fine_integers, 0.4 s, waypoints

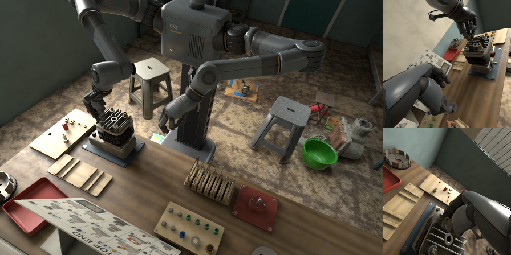R 572 -139 199, 1 19 -98, -8 -98 -20, 3, tips 16 37 123, 24 54 124, 6 59 125, -13 42 57. L 505 145 243, 0 0 -100, -83 57 0, 47, tips 17 -15 124, 26 -78 125, 6 -78 125, -13 -40 66. Base. Camera 1014 399 832, -65 -24 -72, -43 90 9
57196,-13917,19867,-29427,1209,-52,327,1614,3673,12300,2414,5422,12416,560,5877,12520,-1348,4214,5716,50547,14530,24258,14635,-27761,-2,4722,1651,-1473,12362,2641,-7845,12489,560,-7844,12480,-1310,-4013,6620,0,0,0

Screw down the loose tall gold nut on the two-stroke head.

57227,-14253,19964,-29216,-3390,390,515,1611,3479,12286,2415,5582,12419,560,5999,12520,-1327,4139,5765,50500,14443,24300,14641,-27769,-12,4742,1642,-1487,12364,2629,-7920,12501,560,-7870,12478,-1336,-4001,6552,6,1,-4
